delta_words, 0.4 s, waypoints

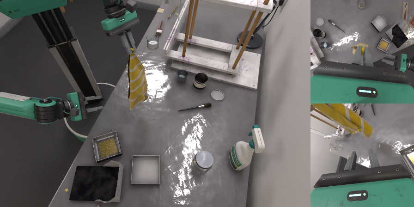R -254 728 443, 71 51 49, 14 58 -81, 34. L -91 498 522, 28 89 -35, -79 1 -61, 8. Camera 948, -1 86 52, 100 1 0

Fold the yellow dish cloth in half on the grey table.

R right 17 down 6 away 18 tipnear 8 ccw 3 tipright 13 L down 1 away 1 tipnear 1 cw 14 tipleft 1 close 1
